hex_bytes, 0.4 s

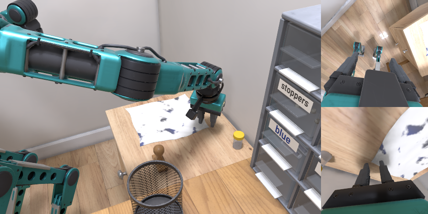R 119 604 701, 6 97 24, -89 -5 44, 30. L -397 455 780, 0 100 0, 91 0 -41, 94. Camera 633, -3 61 79, 100 6 0

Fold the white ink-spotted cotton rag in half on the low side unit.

82F7F889F800800800AEB800800800800800800000
